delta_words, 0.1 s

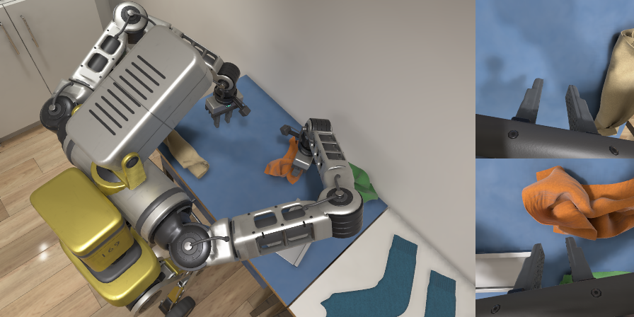R 292 892 522, 0 100 0, 41 0 91, 30. L 44 881 682, 0 100 0, -84 0 -54, 32. Base. Camera 1789, 9 85 52, 99 -11 0

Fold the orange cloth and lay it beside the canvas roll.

R right 8 down 8 away 2 cw 6 L right 8 up 3 away 2 ccw 8 close 4 B500500500
